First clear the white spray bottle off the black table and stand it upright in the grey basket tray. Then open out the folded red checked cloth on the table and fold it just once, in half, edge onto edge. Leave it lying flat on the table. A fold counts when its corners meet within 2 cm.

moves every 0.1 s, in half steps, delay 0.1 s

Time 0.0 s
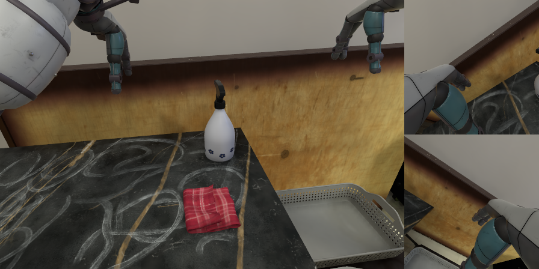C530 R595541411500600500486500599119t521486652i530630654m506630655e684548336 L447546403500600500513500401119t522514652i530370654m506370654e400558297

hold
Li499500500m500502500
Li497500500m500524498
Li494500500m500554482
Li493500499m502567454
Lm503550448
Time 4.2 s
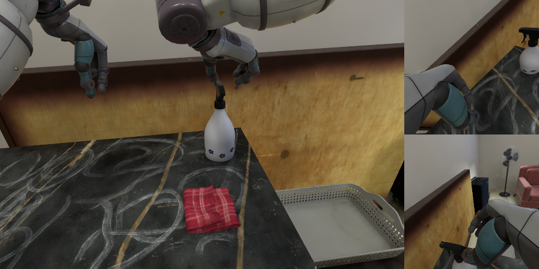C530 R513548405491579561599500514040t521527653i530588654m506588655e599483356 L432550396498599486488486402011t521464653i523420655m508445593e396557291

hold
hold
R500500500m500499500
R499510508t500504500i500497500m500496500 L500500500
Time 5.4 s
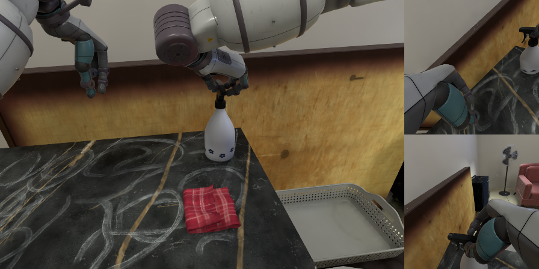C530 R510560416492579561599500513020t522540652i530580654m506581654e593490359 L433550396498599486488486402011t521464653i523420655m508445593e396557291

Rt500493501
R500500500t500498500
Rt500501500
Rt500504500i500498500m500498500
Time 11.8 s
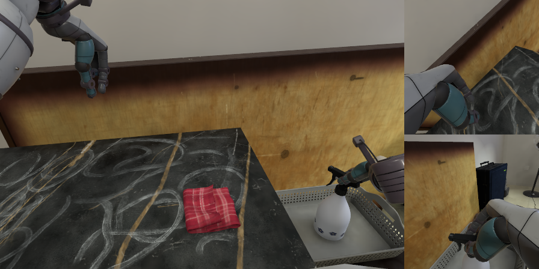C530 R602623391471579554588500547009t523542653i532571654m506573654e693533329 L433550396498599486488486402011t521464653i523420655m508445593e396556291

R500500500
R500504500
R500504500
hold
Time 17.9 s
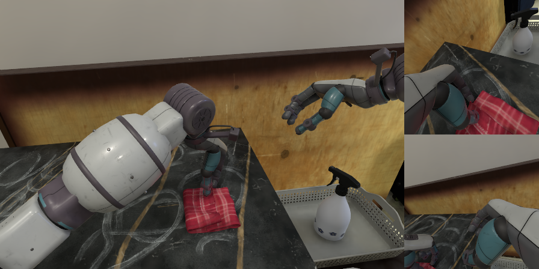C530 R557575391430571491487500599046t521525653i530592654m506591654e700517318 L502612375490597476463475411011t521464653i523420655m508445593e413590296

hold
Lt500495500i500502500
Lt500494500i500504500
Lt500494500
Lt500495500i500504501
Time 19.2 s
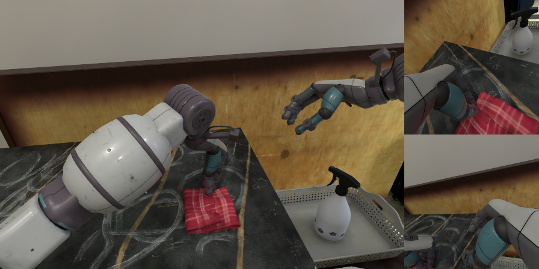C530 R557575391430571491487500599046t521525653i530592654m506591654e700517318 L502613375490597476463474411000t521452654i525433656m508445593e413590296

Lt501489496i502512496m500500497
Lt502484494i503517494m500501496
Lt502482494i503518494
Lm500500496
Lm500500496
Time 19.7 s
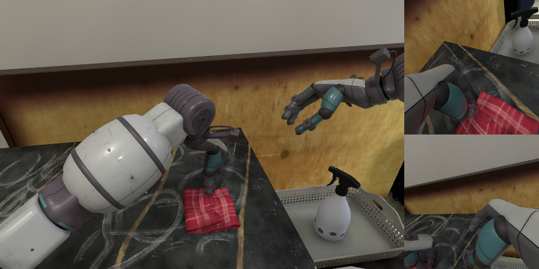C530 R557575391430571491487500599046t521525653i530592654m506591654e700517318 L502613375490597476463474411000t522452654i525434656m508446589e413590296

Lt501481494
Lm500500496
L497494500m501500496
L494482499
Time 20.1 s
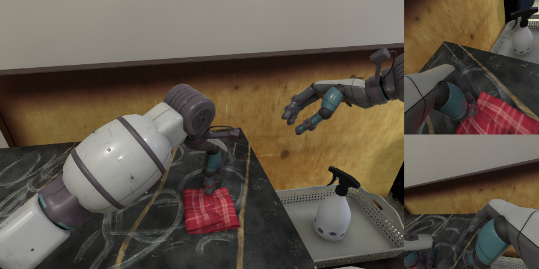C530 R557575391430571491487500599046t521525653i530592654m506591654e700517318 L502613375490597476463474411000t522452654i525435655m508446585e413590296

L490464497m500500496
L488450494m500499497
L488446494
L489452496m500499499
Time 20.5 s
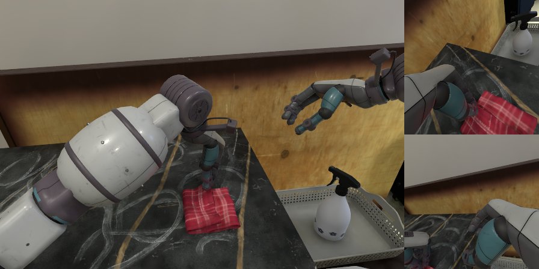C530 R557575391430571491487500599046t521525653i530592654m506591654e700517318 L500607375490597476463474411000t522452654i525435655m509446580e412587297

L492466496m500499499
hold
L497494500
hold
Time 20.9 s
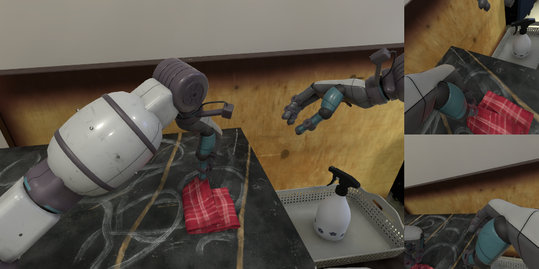C530 R557575391430571491487500599046t521525653i530592654m506591654e700517318 L499599374490597476463474411000t522452654i525435655m509444579e411584298

hold
hold
R497500500t500502500i500499500m500498500 L495488504503504500500t502478492i503519492
R495500497498498501500t500505500i500495500m500495500 L489470506506510498500t502476492i503521492e488480497
R493502495i500492500 L479446512510518497500t502476491
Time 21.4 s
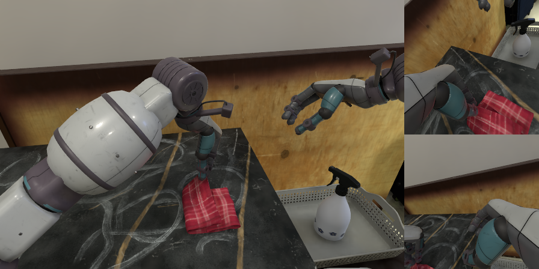C530 R557575391430571491487500599045t521525653i530592654m506591654e700517318 L498598374490597477463475411000t522452654i525434655m509444579e411584298

R492502493500498500500t500504500i500496500m500495500 L474430515515524496500
R488502492500498500500t500503500i500496500m500495500 L469418519518528496500i503522491
R487502490500496500500t500503500i500497500 L466414519519530495500
R484504490500496500500t500503500 L465414520518530494500
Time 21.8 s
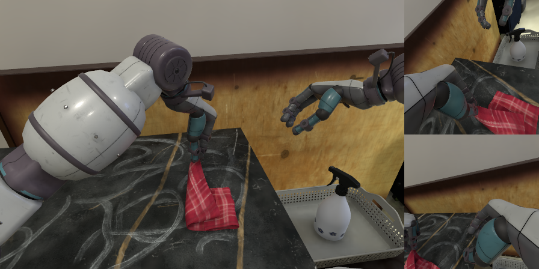C530 R555575390430570489485500599034t521530653i530585654m506585654e699517319 L493585377489599488448484416000t522452654i526435655m509444579e407578297

R483504488501496502500t500502500i500499500 L468412520518530494500
R482504486500496503500t501507499i500496499m500497499 L465412520518530496500
R480506485498494501500t500501500i500499500m499500500 L465412520519530495500
R476506483498494501500t500505499i500497499m500498499 L465412520518530494500
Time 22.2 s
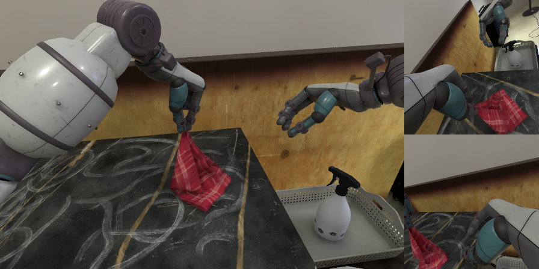C530 R551576387430570488482500598028t522534653i530582654m506582654e698518321 L486567382491600503431496428000t521451654i525434656m509444579e403571296

R472506481500494503500t499498501i500502501m500501501 L465414520518530494500
R472506481500494503500e488496514 L465414523518530496500
R474506483500494503500t500497501e487496516 L466414522518530496500e498472514
R474506483500494500500e485500517 L465412520519530495500
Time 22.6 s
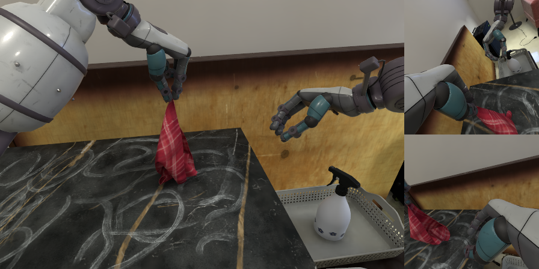C530 R546577383429569484478500598026t521535653i530582655m506582655e696518324 L480549387497598518417508445000t521451654i525434656m509444579e402566297

R474506480500492500500 L464414519519530495500
R474506480498492501500 L466422519518530496500
R475506481500494503500 L471434518518528496500
R476506483500494503500 L482482506512520499500
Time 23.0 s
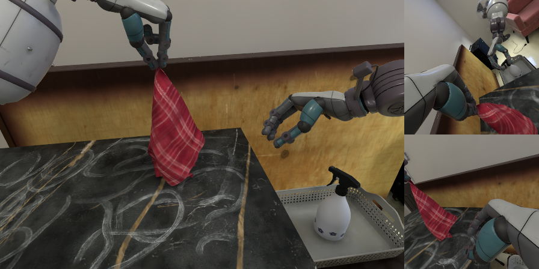C530 R541578379430569480473500596028t521534653i530582655m506582655e693518327 L473531391506595530407517466000t521451654i525434656m509444579e403561301

R478506485 L495528494506510498500
R479504486498496501500 L510554477
R482504486498496501500 L521554465
R484504490501496502500 L530540454500500500500
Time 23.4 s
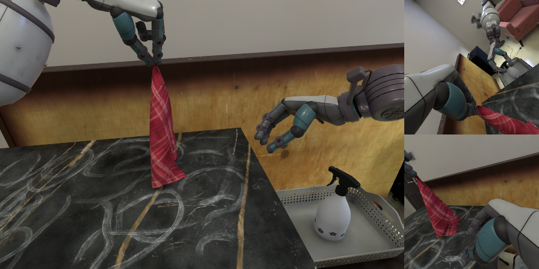C530 R536579376430568478470500595028t521534653i530582655m506582655e690520330 L471533391511593535405520476000t521451654i525434656m509444579e403565299

R487504490501496502500 L535526447
R488502492 L537518443e484510464
R491500492498498501500 L536518446
R493502495500498500500 L530514454
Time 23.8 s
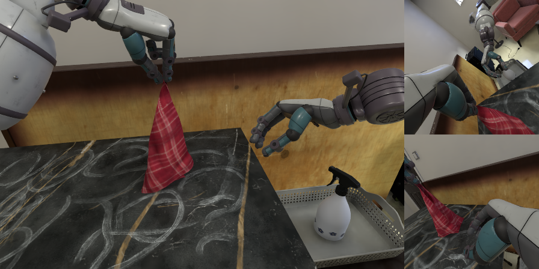C530 R533580374430567476468500595028t521534653i530582655m506582655e689521332 L478539381510593535405520476000t522451654i525434656m509444579e400569291

R495504497500498500500 L523512464
L514506482
hold
L500500500
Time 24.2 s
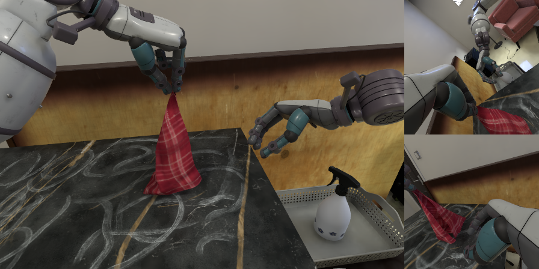C530 R532580373430567475466500594028t521534653i530582655m506582655e688521332 L483542373510593535405520476000t522451654i525434656m509444579e398570287

hold
hold
hold
hold
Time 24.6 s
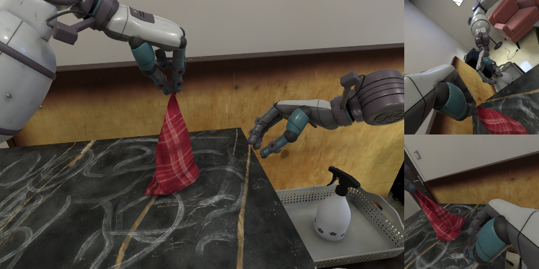C530 R532580373430567475466500594028t521534653i530582655m506582655e688521332 L483542373511593535405520476000t522451654i525434656m509444579e398570287

hold
hold
hold
hold
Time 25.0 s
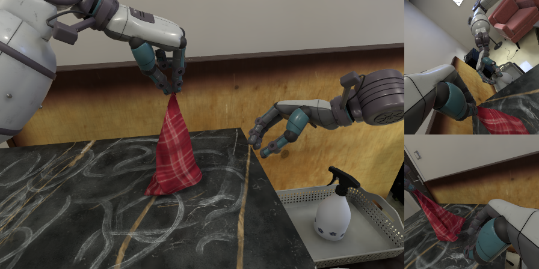C530 R532580373430567475466500594028t521534653i530582655m506582655e688521332 L483542373511593535405520476000t522451654i525434656m509444579e398570287

hold
hold
hold
hold
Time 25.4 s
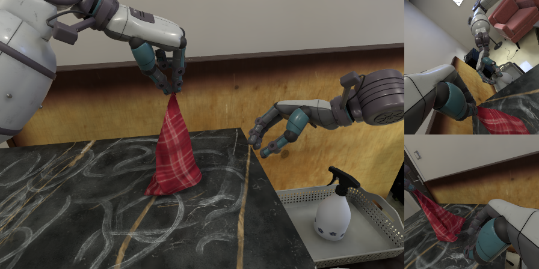C530 R532580373430567475466500594028t521534653i530582655m506582655e688521332 L483542373511593535405520476000t522451654i525434656m509444579e398570287

hold
hold
hold
hold
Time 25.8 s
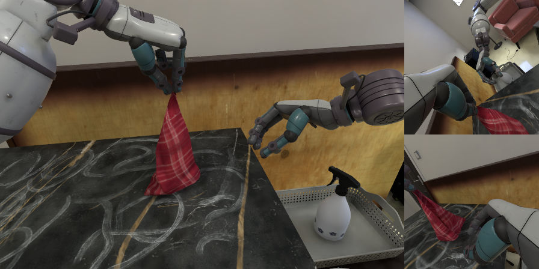C530 R532580373430567475466500594028t521534653i530582655m506582655e688521332 L483542373511593535405520476000t522451654i525434656m509444579e398570287

hold
hold
hold
hold
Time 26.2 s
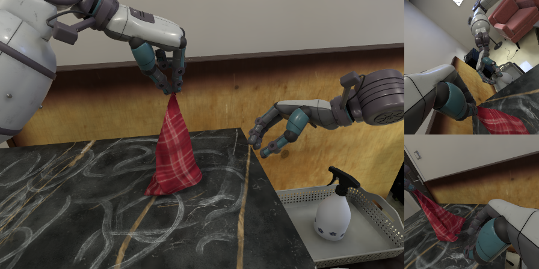C530 R532580373430567475466500594028t521534653i530582655m506582655e688521332 L483542373511593535405520476000t522451654i525434656m509444579e398570287

hold
hold
hold
hold
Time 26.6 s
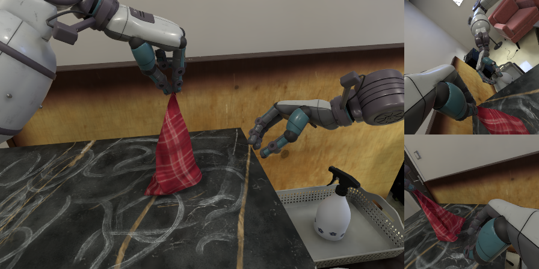C530 R532580373430567475466500594028t521534653i530582655m506582655e688521332 L483542373511593535405520476000t522451654i525434656m509444579e398570287

hold
hold
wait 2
R488510507501494502500
R474520515503488500500
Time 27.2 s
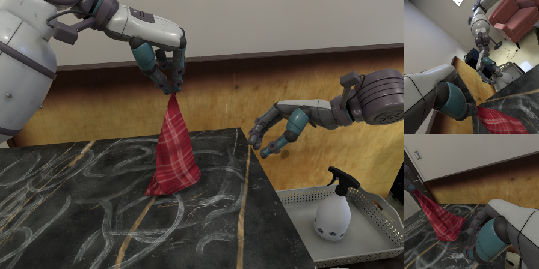C530 R532580373430567475466500594028t521534653i530582655m506582655e688521332 L483542373511593535405520476000t522451654i525434656m509444579e398570287

R452536530504482499500e440482550
R437546540507476499500e416466564 Le500498500
R430552540508474501500e395448570 Le500498500
R431550539507474502500e378430566
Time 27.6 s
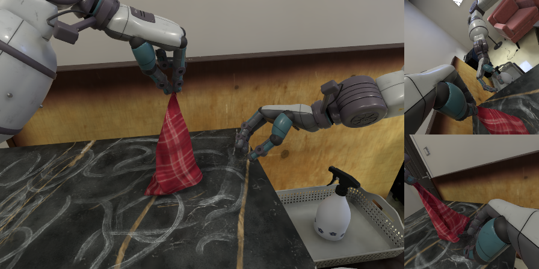C530 R523587378434568469455497589028t521534653i530582655m506582655e677517342 L483542373511593535405520476000t522451654i525434656m509444579e398570287

R433548538508474501500e362424561
R433548541508476501500e357442555
R437544527507478499500e381476543
R445536505504486499500e427510530
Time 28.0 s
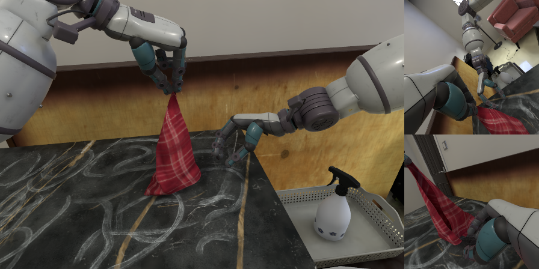C530 R509597385439569460439492579028t521534653i530582655m506582655e649502354 L483542373511593535405520476000t522451654i525434656m509444579e398570287

R455522485503494500500e469534519
R462514469 L503498498
R467508462
R471506467
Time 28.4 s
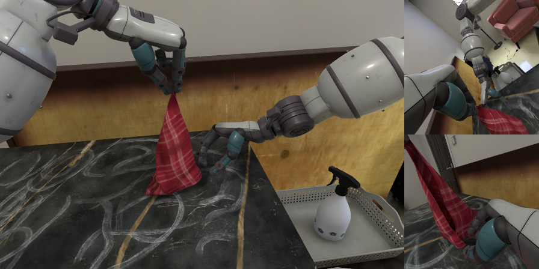C530 R499603383443570457433491574028t521534653i530582655m506582655e639506359 L483542373511593535405520476000t522451654i525434656m509444579e398570287

R480504478
R489502489500500500500
R498500497 L500500500
hold
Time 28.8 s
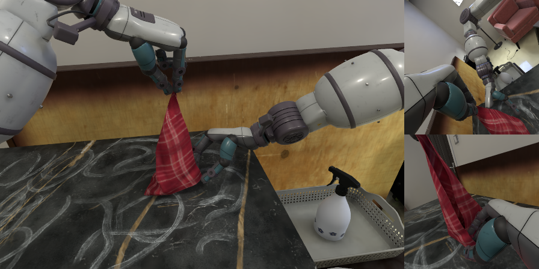C530 R495604378442570457434490574028t521534653i530582655m506582655e641514360 L483542373511593535405520476000t522451654i525434656m509444579e398570287

hold
hold
hold
hold
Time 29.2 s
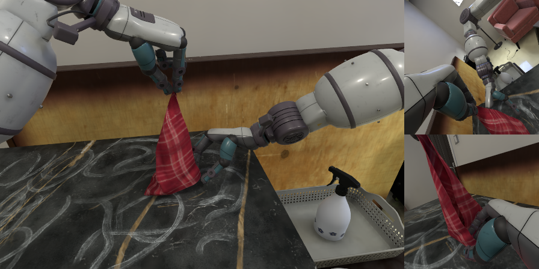C530 R495604378443570457434490574028t521534653i530582655m506582655e641514360 L483542373511593535405520476000t522451654i525434656m509444579e398570287

hold
hold
hold
hold
hold
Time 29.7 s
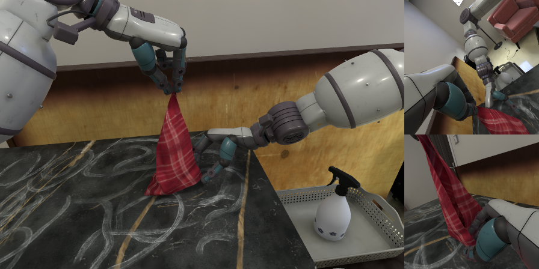C530 R495604378443570457434490574028t521534653i530582655m506582655e641514360 L483542373511593535405520476000t522451654i525434656m509444579e398570287

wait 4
Rt500503500i500497500m500497500
Rt500506500i500494500m500494500
hold
Rt500505500i500494500m500494500
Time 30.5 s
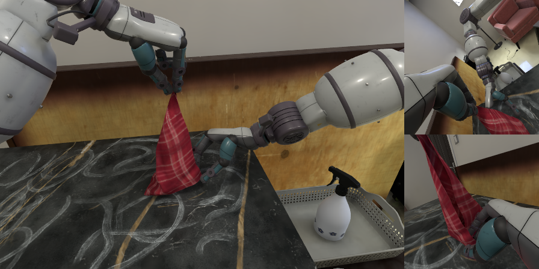C530 R495604378443570457434490574021t522537653i530579655m506578655e641514360 L483542373511593535405520476000t522451654i525434656m509444579e398570287

Rt500505500i500494500m500494500
Rt500505500i500494500m500494500
Rt500505500i500494500m500494500
Rt500505500i500494500m500494500
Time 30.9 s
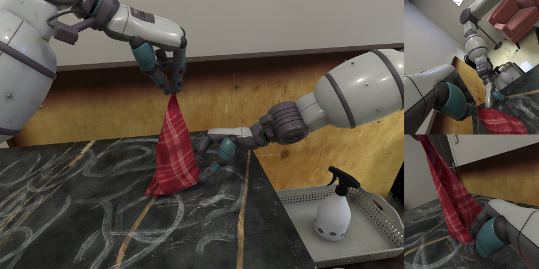C530 R495604378443570457434490574008t522543654i530572655m506571655e641514360 L483542373511593535405520476000t522451654i525434656m509444579e398570287

Rt500505500i500494500m500494500
Rt500505499i500495499m500496499
Rt500505500i500494499m500495499
Rt500506500i500494499m500495500
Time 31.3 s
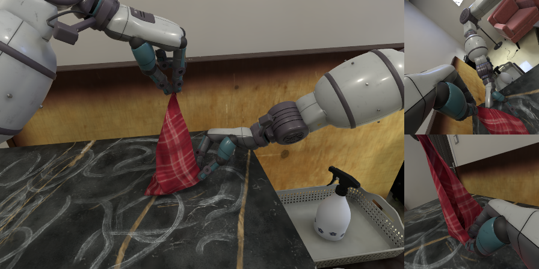C530 R495604378443570457434490574000t522548654i530567655m506565655e641514360 L483542373511593535405520476000t522451654i525434656m509444579e398570287

Rm500496500
Rt500510497i500491497m500497499
Rt502522492i499484494m501493496
Rt503532487i498477491m501490495
Rt503533486i498477490m501490495
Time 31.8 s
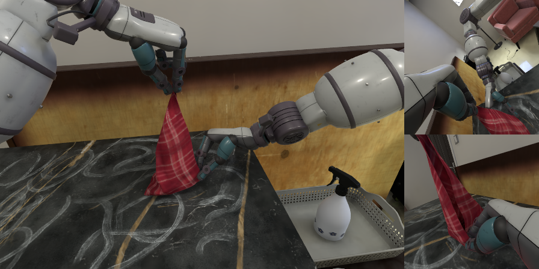C530 R495604378443570457434490574000t522548654i530565656m506561655e641514360 L483542373511593535405520476000t522451654i525434656m509444579e398570287

Rt503533486
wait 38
R505494496502502499500 L496498495499496498500t503473490i505526489
R512486493502504496500 L494498492496490498500t503468487i506531486
R520474487502506493500 L490496485493480495500
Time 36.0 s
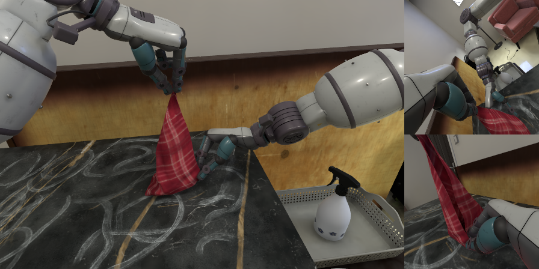C530 R495604378443570458434490574000t521549654i531563655m506560654e642515360 L483542373511593535405520475000t522451654i525434656m509444579e398570287

R526464482503510490500 L488494479491474495500i506532486
R534456478503514488500 L485492474489470493500
R541448475504516486500 L485492474488468492500t503468486
R542444472505516483500e549466472 L485492474488466492500t503467486
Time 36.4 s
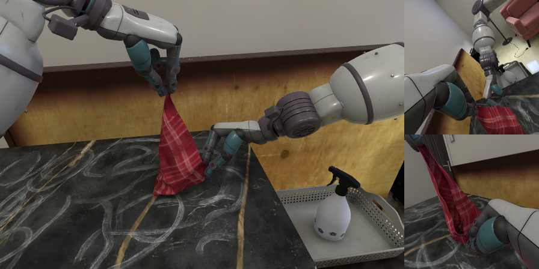C530 R501597375444575463439493579000t521549654i531563655m506560654e652515356 L480541369509595531412522458000t522452654i525435655m509444579e394568282

R543444471505516483500e533448471 L482492474488466492500
R539440472505516483500e530438471 L483492472490468490500
R539442472504516482500 L482494474488468492500
R535438473504516482500 L483492475488468492500
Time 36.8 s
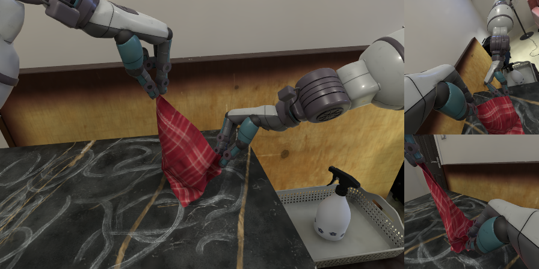C530 R510586370449581473448496586000t521549654i531563655m506560654e661508350 L477539363509597525426523437000t521452654i525435655m509444579e390564273

R532438470504516482500 L483492475488466492500
R528436470504514482500e510450477 L483492472488466492500
R523434471503514485500e509460480 L482492474488466492500
R519434472503514485500e506476488 L483494475488468492500
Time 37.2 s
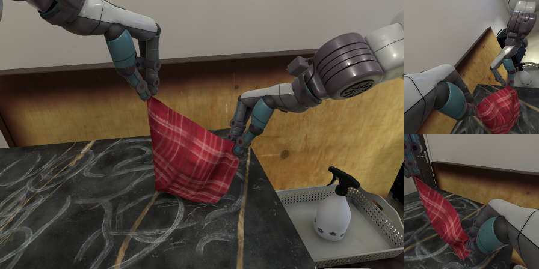C530 R517573365456588481459499591000t521549654i531563655m506560654e664497345 L473538358510598518444521419000t521451654i525435655m509444579e386559266

R516432472503514485500e499490496 L483494475487468493500
R512430473502514483500e492496503 L483492475487468493500
R509430473502514483500e485490507 L483492475488466492500
R508430471503514485500e477480506 L482494474488466492500
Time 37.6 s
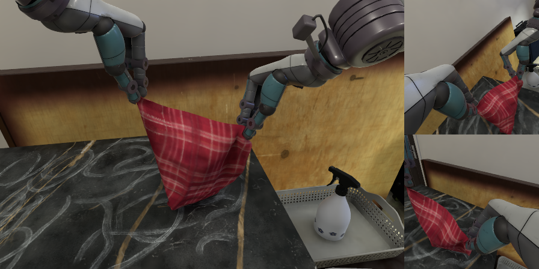C530 R521560359463592488469500595000t521549654i531563655m506560654e665495343 L470536352512599512466516407000t521451654i525435655m509444579e384554260

R505430471503512485500e471478508 L482492474488468492500
R506430472503512485500e467486513 L482492474487468493500
R506434475503514485500e464480513 L482494474488468494500
R505442478502512486500e463480511 L483494475489468493500
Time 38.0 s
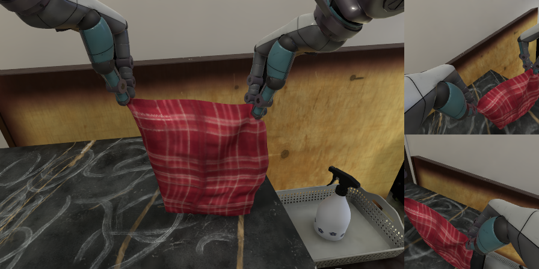C530 R523545354471596493478500598000t521549654i531563655m506560654e661492345 L466535346516598507489509401000t520451654i525435655m509444579e382550255

R502450480501510489500e467484510 L484494477489470493500
R500464484501506492500e475486507 L488494482491478495500
R501478492501504494500 L493496491493486498500
R502490496 L496498495496492498500
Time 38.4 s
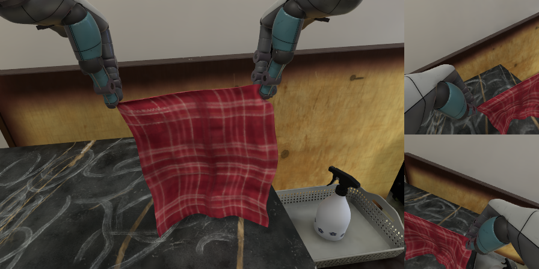C530 R525535350478597497486500599000t521549654i531564655m506560654e655488346 L463534342520598504510502401000t520452654i525435655m509444579e381546253

R502496499
R500498500
hold
hold
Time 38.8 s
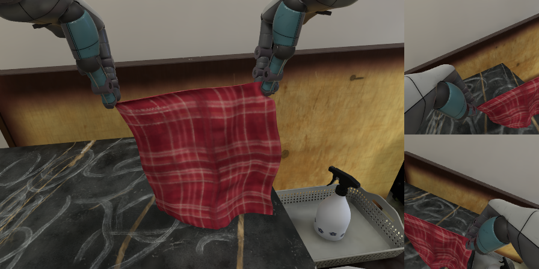C530 R525534349479598497487500599000t521549654i531564655m506560654e654487346 L463534341521598503514500401000t520452654i525435655m509444579e381546253

hold
hold
hold
hold
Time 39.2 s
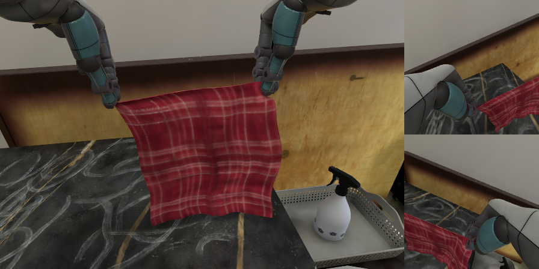C530 R525534349479598497487500599000t521549654i531564655m506560654e654487346 L463534341521598503514500401000t520452654i525435655m509444579e381546253

hold
hold
hold
hold
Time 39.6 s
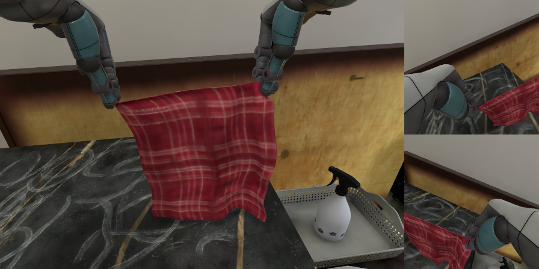C530 R525534349479598497487500599000t521549654i531564655m506560654e654487346 L463534341521598502514500401000t520452654i525435655m509444579e381546253

hold
hold
hold
hold
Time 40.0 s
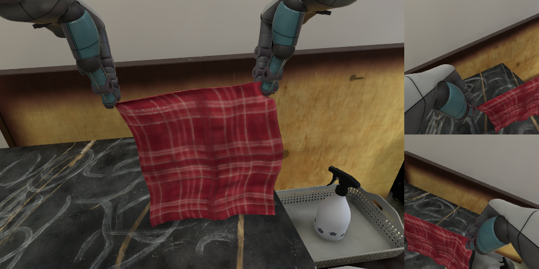C530 R525534349479598497487500599000t521549654i531564655m506560654e654487346 L463534341521598503514500401000t520452654i525435655m509444579e381546253

hold
hold
hold
hold
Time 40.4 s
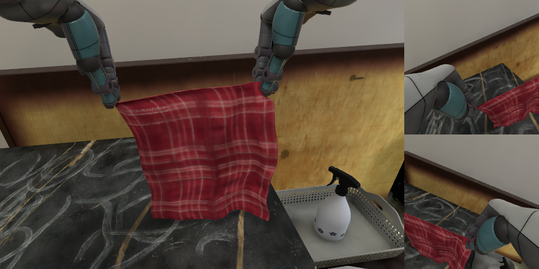C530 R525534349479598497487500599000t521549654i531564655m506560654e654487346 L463534341521598503514500401000t520452654i525435655m509444579e381546253

hold
hold
hold
hold
